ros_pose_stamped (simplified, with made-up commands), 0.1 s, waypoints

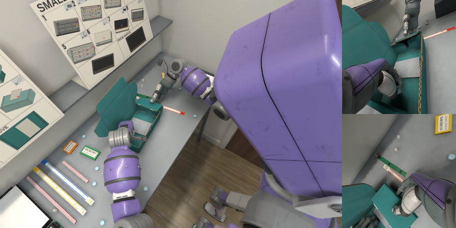R 609 -206 908, 2 95 -33, 41 -31 -86, 32, tips 15 23 125, 21 71 125, 4 71 125, -13 71 122. L 587 -12 865, 1 -1 -100, -69 72 -2, 0, tips 15 -42 121, 21 -53 123, 4 -57 123, -12 -61 122. Base. Camera 228 208 1620, 30 -47 -83, -84 -54 0
right_pose: {position: {x: 0.6091, y: -0.2059, z: 0.9080}, orientation: {x: -0.798, y: -0.165, z: -0.131, w: 0.565}}
right_gripper: {position: 0.0322}
right_thumb: {thumb_x: 0.0150, thumb_y: 0.0234, thumb_z: 0.1245}
right_index: {index_x: 0.0211, index_y: 0.0706, index_z: 0.1252}
right_middle: {middle_x: 0.0040, middle_y: 0.0707, middle_z: 0.1250}
right_ring: {ring_x: -0.0127, ring_y: 0.0709, ring_z: 0.1217}
left_pose: {position: {x: 0.5865, y: -0.0122, z: 0.8651}, orientation: {x: -0.374, y: 0.927, z: -0.008, w: 0.005}}
left_gripper: {position: 0.0000}
left_thumb: {thumb_x: 0.0148, thumb_y: -0.0421, thumb_z: 0.1213}
left_index: {index_x: 0.0208, index_y: -0.0527, index_z: 0.1230}
left_middle: {middle_x: 0.0045, middle_y: -0.0565, middle_z: 0.1234}
left_ring: {ring_x: -0.0124, ring_y: -0.0608, ring_z: 0.1216}
base: {forward: 0.0000, left: 0.0000, turn_left: 0.000}

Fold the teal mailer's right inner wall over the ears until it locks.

right_pose: {position: {x: 0.6081, y: -0.1886, z: 0.9120}, orientation: {x: -0.852, y: -0.156, z: -0.157, w: 0.474}}
right_gripper: {position: 0.0312}
right_thumb: {thumb_x: 0.0152, thumb_y: 0.0235, thumb_z: 0.1246}
right_index: {index_x: 0.0211, index_y: 0.0701, index_z: 0.1251}
right_middle: {middle_x: 0.0041, middle_y: 0.0710, middle_z: 0.1251}
right_ring: {ring_x: -0.0128, ring_y: 0.0708, ring_z: 0.1218}
left_pose: {position: {x: 0.5831, y: -0.0114, z: 0.8487}, orientation: {x: -0.375, y: 0.927, z: 0.001, w: -0.003}}
left_gripper: {position: 0.0100}
left_thumb: {thumb_x: 0.0148, thumb_y: -0.0349, thumb_z: 0.1239}
left_index: {index_x: 0.0214, index_y: -0.0594, index_z: 0.1256}
left_middle: {middle_x: 0.0041, middle_y: -0.0591, middle_z: 0.1249}
left_ring: {ring_x: -0.0124, ring_y: -0.0608, ring_z: 0.1217}
